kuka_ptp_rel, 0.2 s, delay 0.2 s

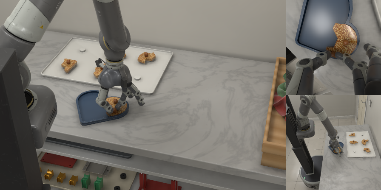R joints 55 34 18 130 -28 24 21, 367 -227 901, -1 6 -100, 70 -72 -5, 10, tips 0 -18 176, 30 94 176, 0 15 177, -30 98 175. Torso joints 851. Base. Camera -932 -507 1920, 80 11 -59, 12 -99 -2

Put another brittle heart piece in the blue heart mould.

PTP_REL {A1 0.13, A2 -0.22, A3 0.16, A4 0.00, A5 0.08, A6 0.26, A7 -0.19}
GRIP(13.6)
SET_thumb({thumb_x 0.0, thumb_y -4.3, thumb_z 1.0})
SET_middle({middle_x 0.0, middle_y 5.4, middle_z 1.3})
